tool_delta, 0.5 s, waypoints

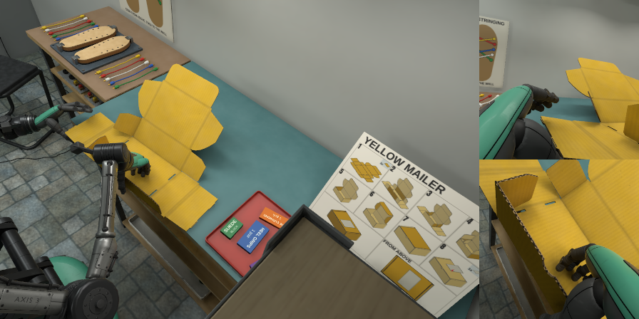R -261 802 559, -6 98 -18, 18 18 97, 71, tips 15 6 125, 21 86 125, 4 97 123, -12 85 122, -27 86 110. L -473 798 776, 90 42 -11, -37 62 -69, 96, tips 15 13 123, 21 -106 124, 4 -106 125, -12 -107 122, -28 -104 102. Base. Camera 826, 7 76 64, 100 -10 0

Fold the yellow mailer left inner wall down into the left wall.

R499496517506501500497t500500500i500501500m501496503r500500500l500500500 L502434526477517489500t500500500i500500500m500500500l500500500 B500500500
